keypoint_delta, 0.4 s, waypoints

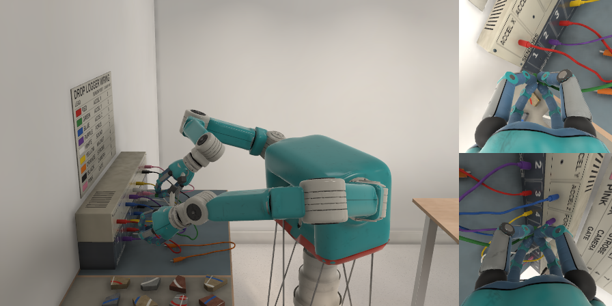R -208 504 1225, -73 68 -2, -50 -52 70, 4, tips 0 -13 120, 6 0 118, 0 5 117, -13 0 122. L -218 533 1015, -75 52 40, 44 -6 90, 4, tips 0 13 120, 7 0 117, 0 -5 117, -13 0 121. Base. Camera 650, 0 29 96, 100 -2 0

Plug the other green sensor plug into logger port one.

R500500500498498503502502497t500511494i489500493m500490493r519499488 L485552522498496502502497510t500490494i491500494m500508495r518500488 B500500500
